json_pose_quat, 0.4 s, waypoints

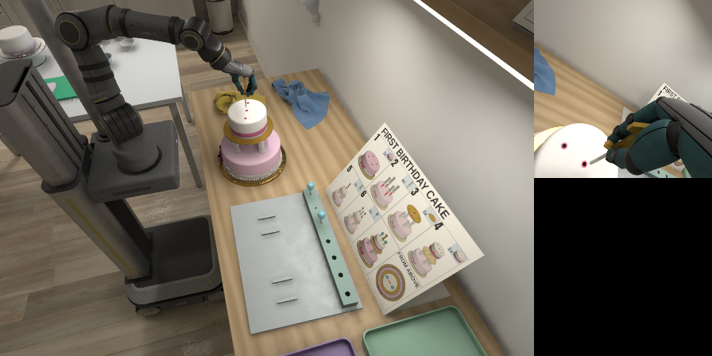R 443 -18 306, 2 4 -100, 96 -27 1, 1, tips 13 32 104, 21 45 105, 5 47 105. Base. Camera 366 -829 882, 10 63 -77, 98 -20 -4
{"arm": {"position": [0.443, -0.018, 0.306], "rotation": [0.008, -0.797, -0.603, -0.020], "gripper": 0.001, "thumb": [0.013, 0.032, 0.104], "index": [0.021, 0.045, 0.105], "middle": [0.005, 0.047, 0.105]}, "base": [0.000, 0.000, 0.000]}

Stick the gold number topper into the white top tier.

{"arm": {"position": [0.440, -0.014, 0.301], "rotation": [0.011, -0.797, -0.603, -0.019], "gripper": 0.000, "thumb": [0.014, 0.042, 0.101], "index": [0.019, 0.038, 0.104], "middle": [0.005, 0.042, 0.103]}}
